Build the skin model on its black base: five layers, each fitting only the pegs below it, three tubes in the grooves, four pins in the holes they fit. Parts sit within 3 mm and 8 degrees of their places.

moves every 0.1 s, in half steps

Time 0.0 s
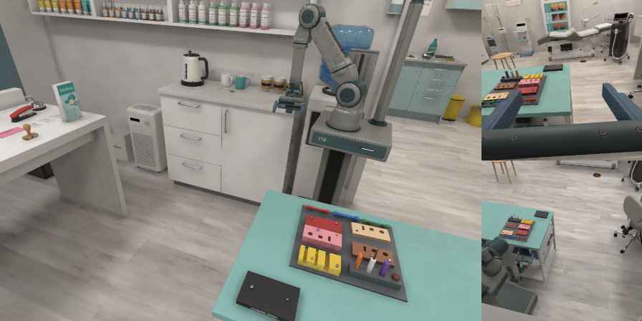C530 R556600536472512405404501528110e579505588

hold
B500500498
B501500492
B502500482
B503500472
B504500464
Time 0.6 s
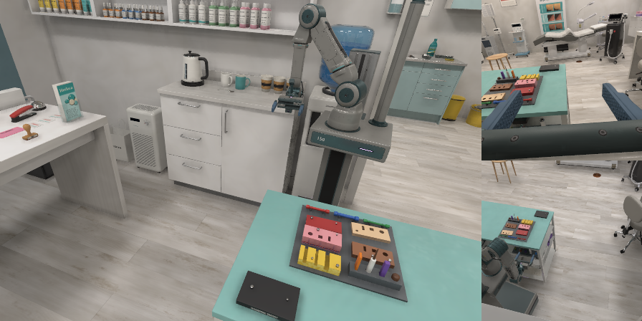C530 R555600539468512406405501532110e580505590

R499500502 B505500457
B505500450
B506500443
B507500437
B507499431
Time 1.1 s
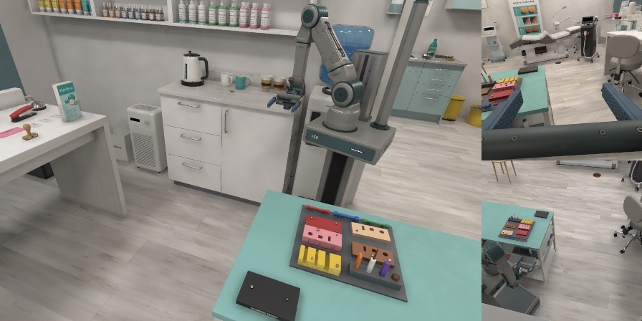C530 R550600552450512414413501550110e585505597

B508499426
B508499423
R500500500 B509499420
B509499418
B509499416
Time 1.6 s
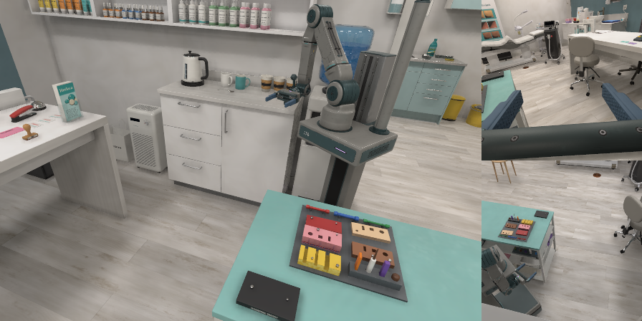C530 R547600574428512432431501573110e594505607

B509499416
B509499416
B509499418
B508499421
B508499425
